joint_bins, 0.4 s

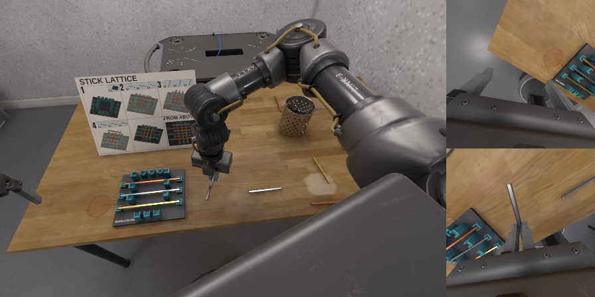R joints 90 21 -110 115 -72 -8 43, 432 -151 85, 0 0 -100, -65 -76 1, 8. L joints 96 47 -100 99 -84 3 141, 521 361 175, 0 0 -100, 0 -100 0, 110. Torso joints 733. Base. Head -26 52. Camera 118 -33 662, 55 -27 -79, -44 -90 0

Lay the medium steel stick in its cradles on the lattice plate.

128 76 128 68 132 146 82 0 127 128 128 128 129 128 128 255 129 128 128 128 128 128
